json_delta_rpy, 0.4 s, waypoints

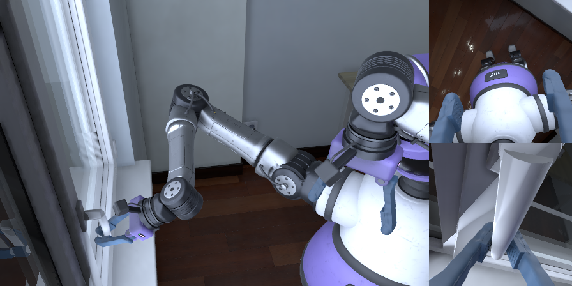R 433 -531 1223, 54 -67 -51, -71 -69 15, 9. L 298 -64 1483, 0 0 -100, 0 -100 0, 100. Camera 782 37 1950, -64 -47 -61, -59 81 -1

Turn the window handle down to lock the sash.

{"right": {"position": {"x": 20.1, "y": 23.6, "z": -4.7}, "rotation": {"roll": 9.2, "pitch": -9.1, "yaw": 0.3}, "grip": 0.00}, "left": {"position": {"x": 0.2, "y": -0.5, "z": 0.0}}}
